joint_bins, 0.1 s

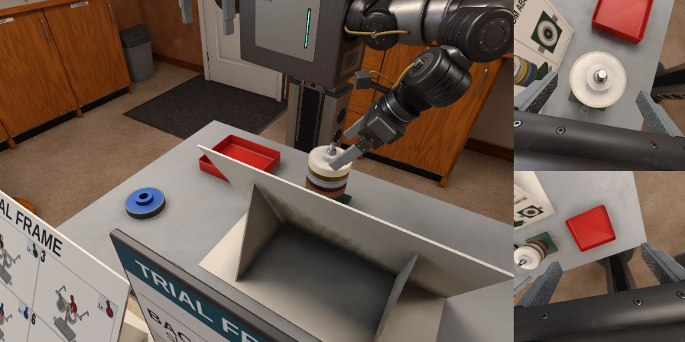R joints 151 -11 -123 82 -50 65 -172, 455 42 370, 0 0 -100, 0 -100 0, 110. L joints -15 105 17 130 -48 27 -108, 386 351 170, 15 -55 -82, -96 -27 0, 110. Torso joints 708. Camera 921 572 553, -59 -50 -63, -65 76 1

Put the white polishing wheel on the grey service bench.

128 128 128 128 128 128 128 255 121 130 129 129 134 123 129 254 128
